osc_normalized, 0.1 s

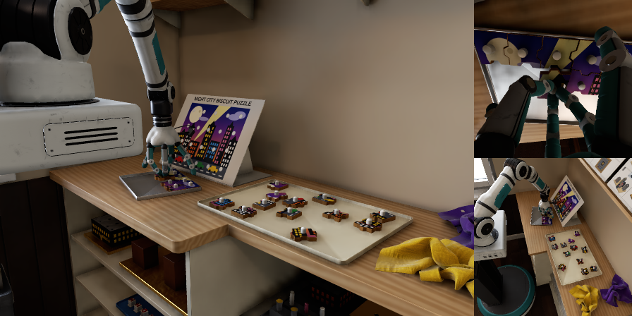R 475 440 42, 0 0 -100, -86 -51 0, 7, tips 0 -11 145, 89 -29 145, 7 10 146, -7 10 145, -99 -32 141. Base. Camera -81 -649 371, 60 77 -23, 79 -62 0

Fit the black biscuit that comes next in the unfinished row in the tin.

[0.002, 0.001, -0.015, -0.001, 0.001, 0.010, 1.00, 0.000, 0.000, 0.000, 0.000, 0.000, 0.000, 0.000, 0.000, 0.000, 0.000, 0.000, 0.000, 0.000, 0.000, 0.000, 0.000, 0.000, 0.000]
